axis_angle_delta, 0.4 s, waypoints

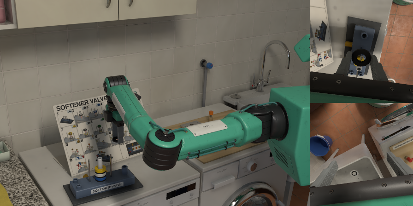R 460 -332 216, 0 0 -100, 0 100 0, 110. L 287 693 204, 1 -2 -100, -97 -23 0, 41. Base. Camera -1030 911 869, 90 -25 -37, -26 -97 2

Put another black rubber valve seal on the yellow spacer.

right position: 0.0 0.0 0.0
left position: -2.4 7.5 -1.2; rotation: 0.98 -0.21 -0.01 0.6; gripper: 2.9
base: 0.0 0.0 0.0
